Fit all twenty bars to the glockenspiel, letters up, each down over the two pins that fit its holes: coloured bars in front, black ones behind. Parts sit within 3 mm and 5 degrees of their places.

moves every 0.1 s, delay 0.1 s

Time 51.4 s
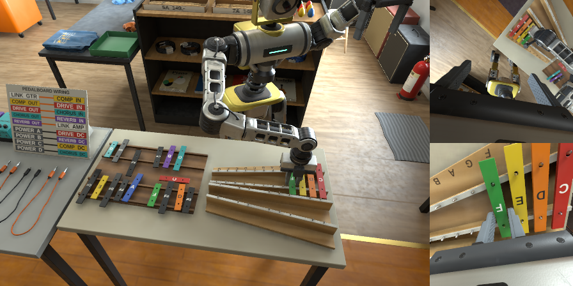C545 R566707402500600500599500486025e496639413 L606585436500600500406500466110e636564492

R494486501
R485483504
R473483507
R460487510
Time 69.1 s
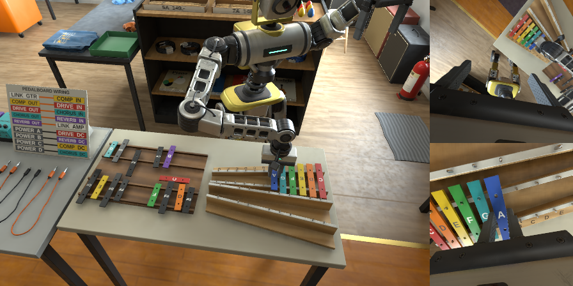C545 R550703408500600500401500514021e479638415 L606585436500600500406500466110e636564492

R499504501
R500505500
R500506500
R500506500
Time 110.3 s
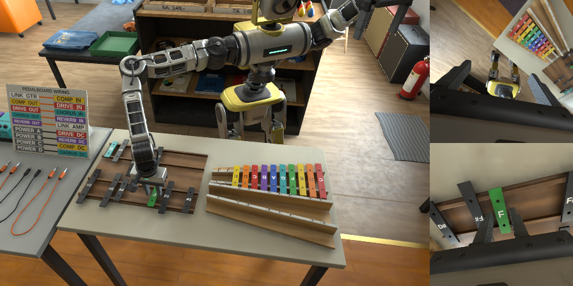C545 R442711393500600500401500516032e428625457 L606585436500600500406500466110e636564492

R500503500
hold
hold
R500500500500500500468
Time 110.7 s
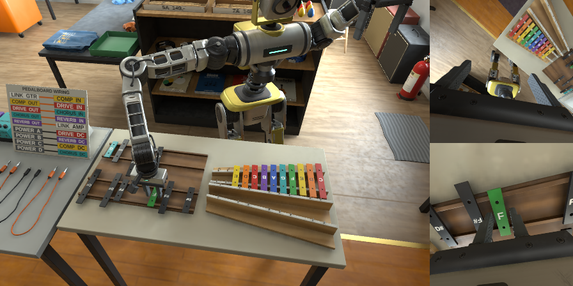C545 R442713393500600500401500517032e428625456 L606585436500600500406500466110e636564492

hold
hold
hold
R500499500
R500492500
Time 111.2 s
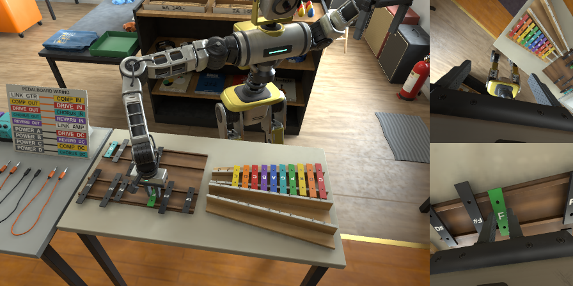C545 R442713393500600500401500517021e428625456 L606585436500600500406500466110e636564492

R501483500
R504470501
R509461503
R520460505
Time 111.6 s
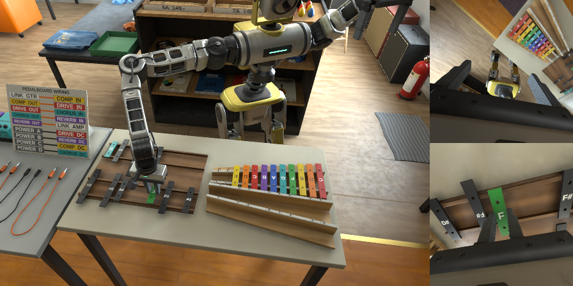C545 R443706393500600500401500517021e427624459 L606585436500600500406500466110e636564492

R532465507
R543476508501499500500
R549486509
R552495511500499499500
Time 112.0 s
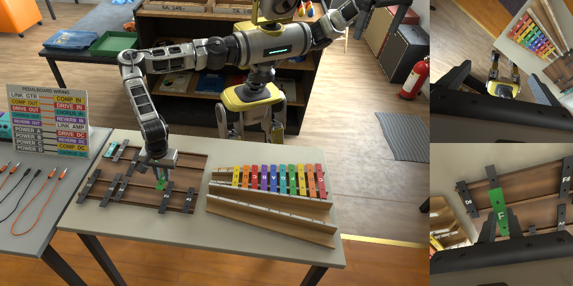C545 R455692396499600500401500516021e427622461 L606585436500600500406500466110e636564492

R552499513
R552500513500499500500
R552500512
R552501511e514509472
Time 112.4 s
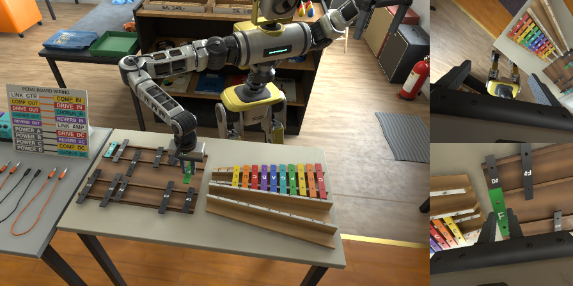C545 R477690402500600499401500515021e429625455 L606585436500600500406500466110e636564492

R551504511e517508470
R547510511500499499500e519508471
R541516511
R529521508
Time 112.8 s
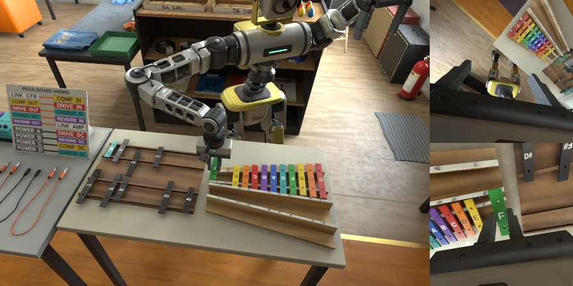C545 R498692406500600500401500514021e436629443 L606586436500600500406500466110e636564492

R517523505
R508520503
R503514501
R500507500
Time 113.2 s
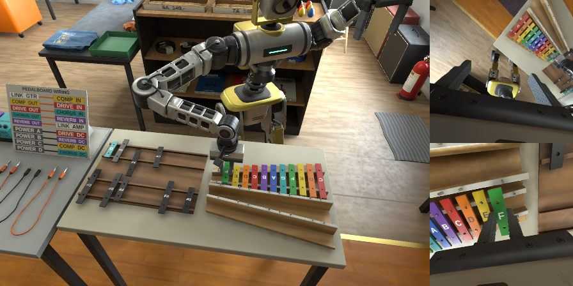C545 R507701409500600500401500514021e441633437 L606585436500600500406500466110e636564492

hold
hold
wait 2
R501500501
R501502501
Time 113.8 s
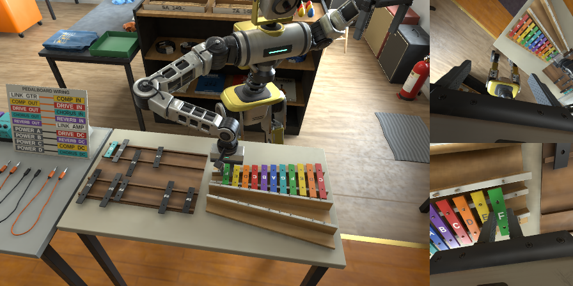C545 R507703409500600500401500514021e442634437 L606585436500600500406500466110e636564492

R501504500
R500506499
R500506500
R500506500
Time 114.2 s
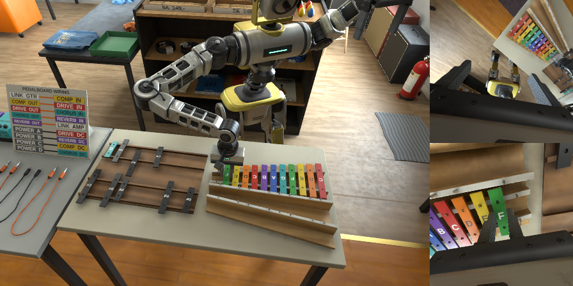C545 R507705409500600500401500514021e442634436 L606585436500600500406500466110e636564492

R500506500
R500505501
hold
hold
R500500500
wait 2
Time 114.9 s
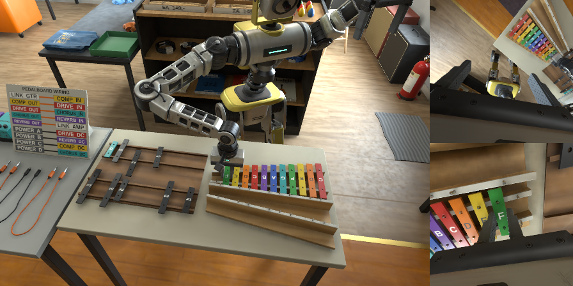C545 R507707409500600500401500514021e442635436 L606585436500600500406500466110e636564492

hold
R500500500500500500514
R500500500500500500504
hold
hold
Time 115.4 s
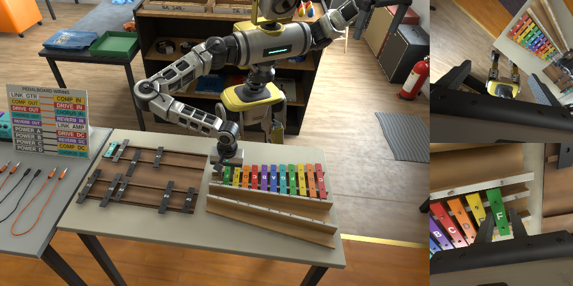C545 R507707409500600500401500514025e442635436 L606585436500600500406500466110e636564492

R500498500
R499491501
R496485503
R487482506
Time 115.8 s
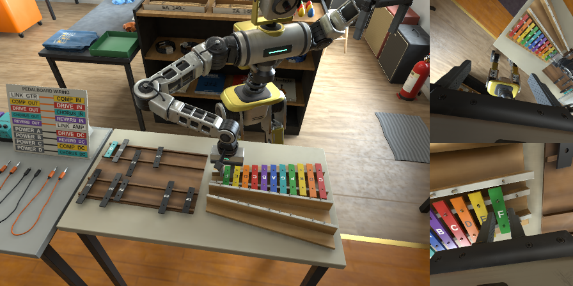C545 R507704410500600500401500514025e442635436 L606585436500600500406500466110e636564492

R473483509
R460487513
R452493516500501500507
R449499518
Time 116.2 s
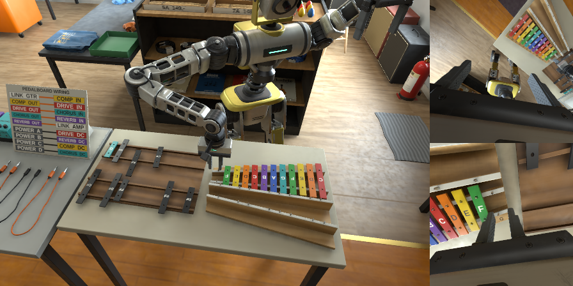C545 R494698414500600499401500514025e434629446 L606585436500600500406500466110e636564492

R448502519
R448501518
R447498518
R447499519e495481547
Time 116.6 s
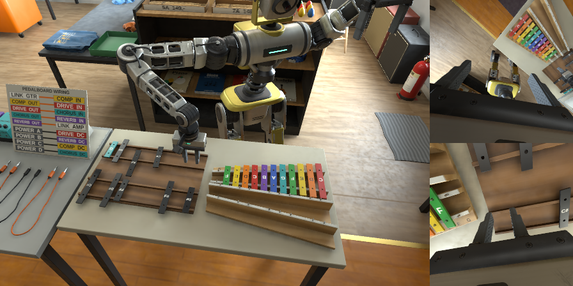C545 R472698421500600499401501515032e425619467 L606585436500600500406500466110e636564492

R447500519e498484545
R448501518
R449500518
R449500518
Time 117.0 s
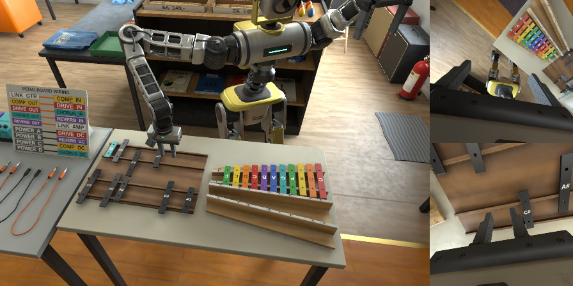C545 R449698429501600499401501515032e423611487 L606585436500600500406500466110e636564492

R448499518501501501500e505492526
R446499520e505495525
R446500520e505496523
R447501520e504498518
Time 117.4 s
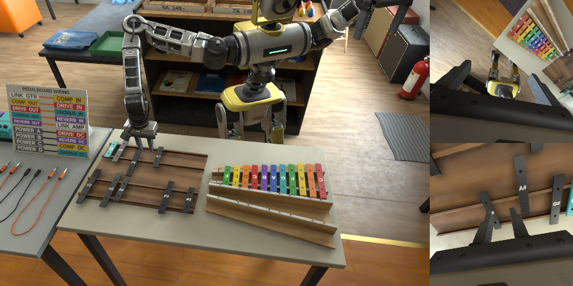C545 R427698437500600500401500516032e425607498 L606585436500600500406500466110e636564492

R448501518500500500500e502503512
R448501518e501505508
R448504517e499509503
R450509517
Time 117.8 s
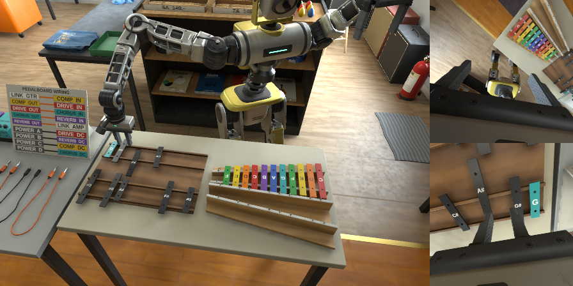C545 R405698445500600500401500516032e426608504 L606585436500600500406500466110e636564492

R458514514
R470520510
R483522505
R493519502
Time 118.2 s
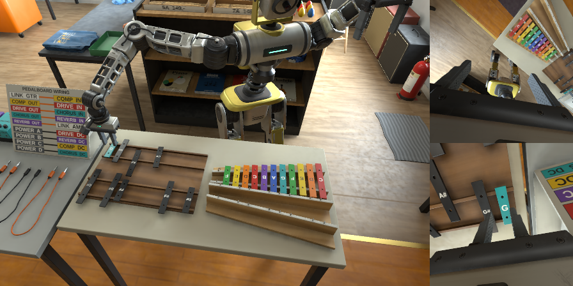C545 R389705450501600500401501516032e425614502 L606585436500600500406500466110e636564492

R499513500
hold
hold
hold
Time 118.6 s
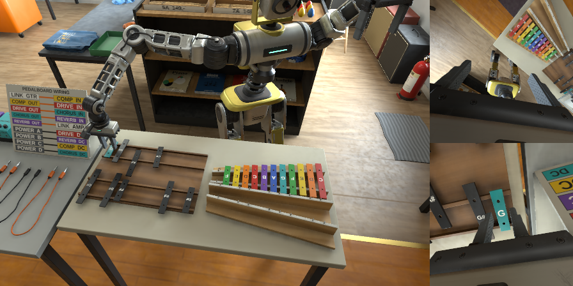C545 R388710450500600500401500516032e424616499 L606585436500600500406500466110e636564492

R500503501
R500505501500501500500
R500507501
R500507500
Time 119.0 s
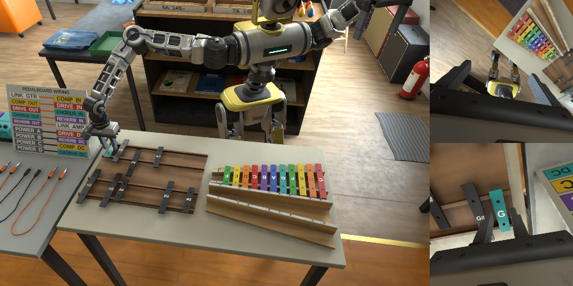C545 R388711450500600500401500516032e424617499 L606585436500600500406500466110e636564492

R500505500
R500503500
hold
R500501500
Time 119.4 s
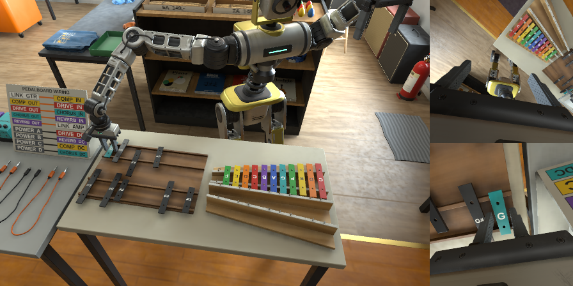C545 R388713450500600500401500517032e424618498 L606585436500600500406500466110e636564492

R500500500500500500468
R500500500
hold
hold
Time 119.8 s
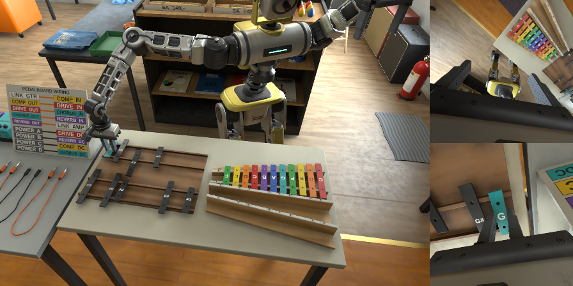C545 R388713450500600500401500517021e424618498 L606585436500600500406500466110e636564492

R500499500
R500492500
R501483500e502496509
R505472499
R512465496
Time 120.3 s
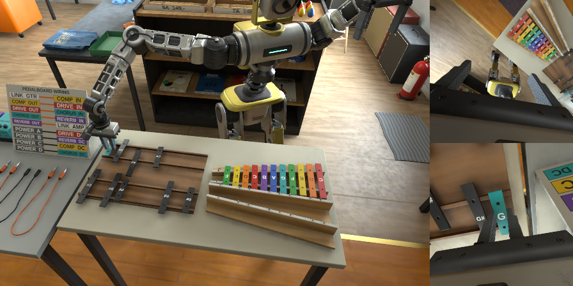C545 R388710450500600500401500517021e424617500 L606585436500600500406500466110e636564492

R524466491
R535474485
R544484482
R549492481e502491500
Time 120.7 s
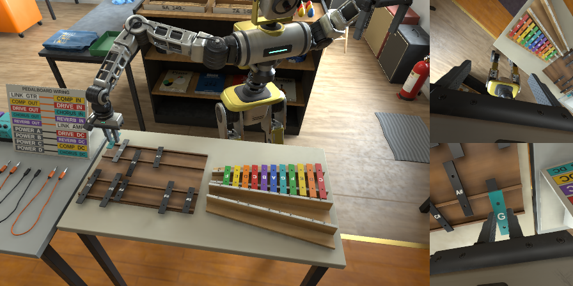C545 R397696447500600500401500517021e426609504 L606585436500600500406500466110e636564492

R551497480499499500500e500496496
R551499481e499496491
R551500482e497500487
R551501482
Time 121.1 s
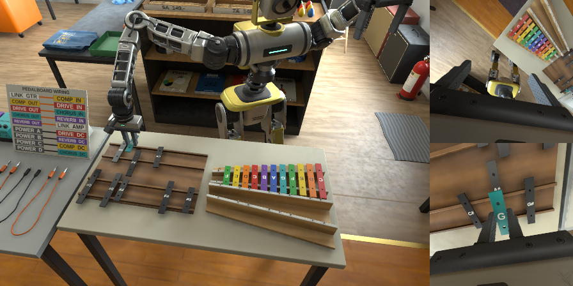C545 R418694439499600499401499516021e426605502 L606585436500600500406500466110e636564492

R550500482500500499500
R550501482
R550500481500499499500
R550499481
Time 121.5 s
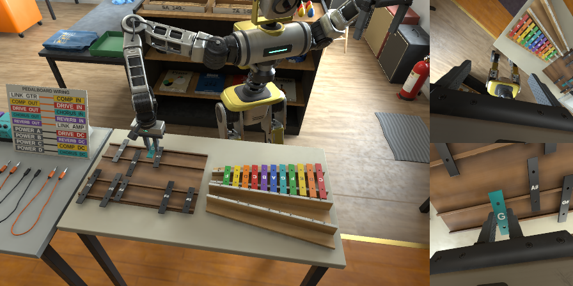C545 R440694431500600500401500516021e425606494 L606585436500600500406500466110e636564492

R550499481
R550499481
R550499481
R550499482500499500500
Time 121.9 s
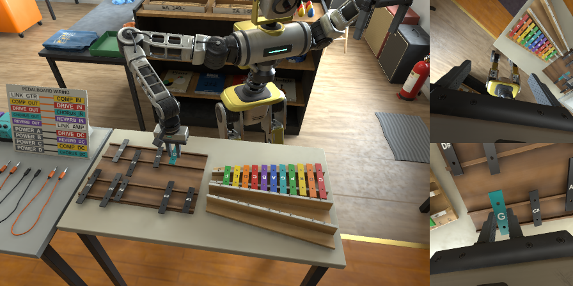C545 R461694424500600500401500515021e423612479 L606585436500600500406500466110e636564492

R550500482
R549501481
R547505481
R544509484
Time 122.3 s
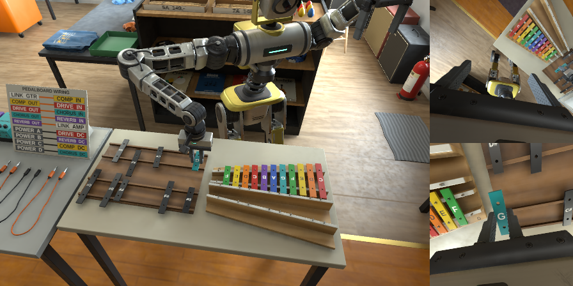C545 R483694416500600500401500514021e427622459 L606585436500600500406500466110e636564492

R534514488
R523517492
R511516496
R503512498
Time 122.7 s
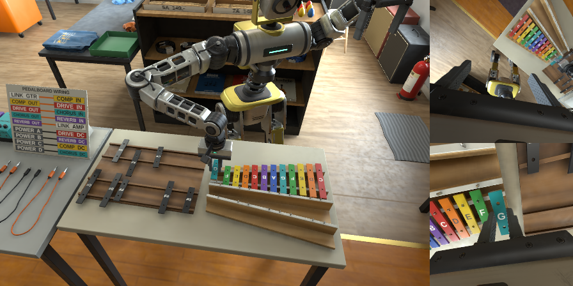C545 R498700411500600500401500514021e435632444 L606585436500600500406500466110e636564492

hold
R499502500
hold
hold
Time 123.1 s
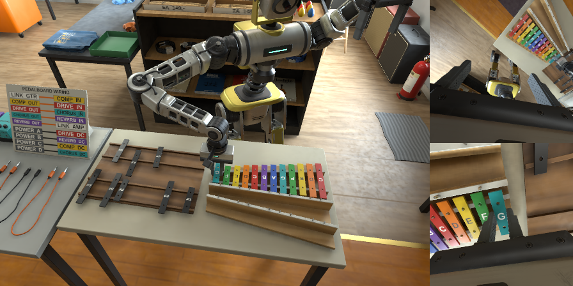C545 R498703410500600500401500514021e436633444 L606585436500600500406500466110e636564492

hold
R501500499
R502501498
R502503499
R500505500500501500500
R500506500
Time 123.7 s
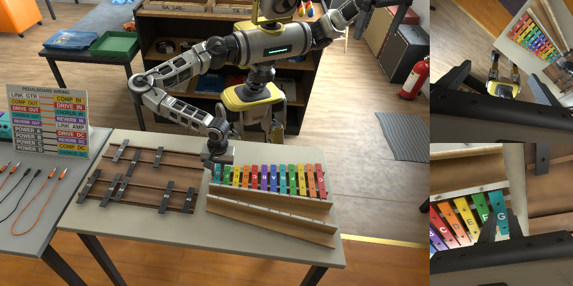C545 R499704410500600500401500514021e437633443 L606585436500600500406500466110e636564492

R500506500
R500505500
R501505500
R501504500
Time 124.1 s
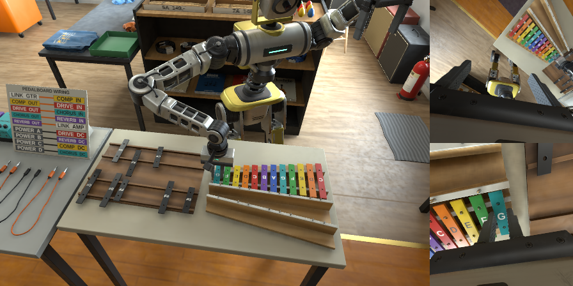C545 R499706410500600500401500515021e437634443 L606585436500600500406500466110e636564492

hold
R500502500
hold
hold
R500500500
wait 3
R500500500500500500514
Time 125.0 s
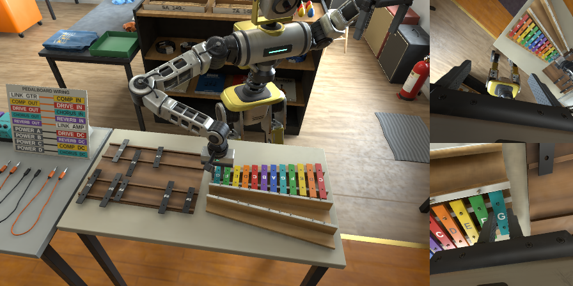C545 R499707410500600500401500515021e437634443 L606585436500600500406500466110e636564492

R500500500500500500504
hold
hold
R500497500
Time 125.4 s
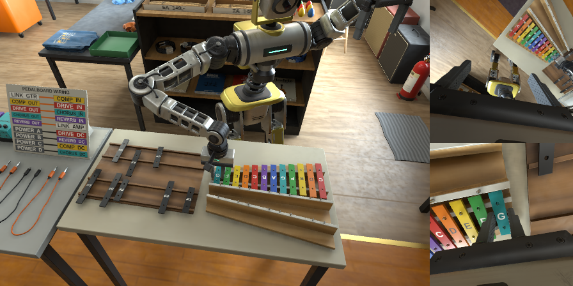C545 R499707410500600500401500515025e437634443 L606585436500600500406500466110e636564492

R500491500
R495484499
R484482500
R471484500
